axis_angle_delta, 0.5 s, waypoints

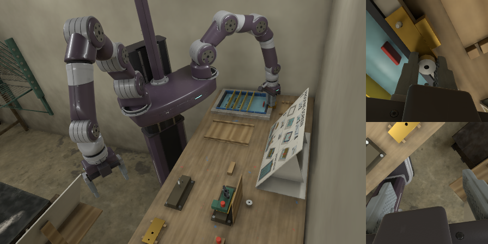R 322 -432 297, 0 0 -100, 0 -100 0, 94. L 161 562 51, 0 0 -100, 98 -21 0, 24. Base. Camera 956 -470 904, -71 39 -59, 57 81 -15

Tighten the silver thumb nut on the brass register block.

right position: 0.0 0.0 0.0; rotation: 0.98 0.21 -0.01 0.1
left position: -0.1 0.0 0.0; rotation: 0.00 -0.01 -1.00 45.4; gripper: 1.8
base: 0.0 0.0 0.0
